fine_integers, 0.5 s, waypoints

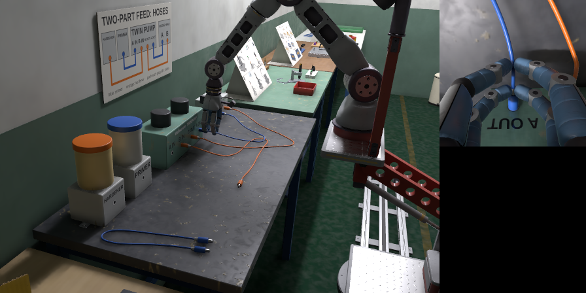R 814 122 57, 4 1 -100, -2 100 1, 1, tips 18 -8 148, 18 9 148, -18 9 146, -18 -9 146. Base. Camera 280 1584 654, 29 -87 -39, -94 -33 4
81392,12210,5749,-233,31046,127,129,1788,-790,14757,1842,939,14755,-1842,931,14567,-1842,-901,14575,0,0,0

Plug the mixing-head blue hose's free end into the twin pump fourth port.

81330,12232,5712,-239,31057,122,1668,1797,-1657,14618,1842,1565,14621,-1842,1633,14591,-1842,-1667,14627,-2,10,1
